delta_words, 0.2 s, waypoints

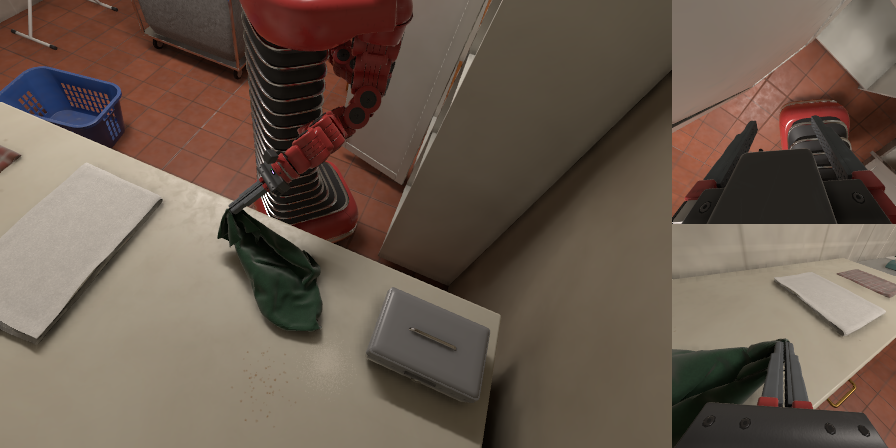R -158 734 488, -75 48 -46, -52 0 85, 2. L 335 1053 1437, 0 100 0, 38 0 -92, 80. Camera 1750, 10 84 53, 99 -12 0

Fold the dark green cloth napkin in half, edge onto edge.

R left 41 down 36 away 38 tipaway 1 cw 5 tipright 2 open 1 L right 0 tipaway 0
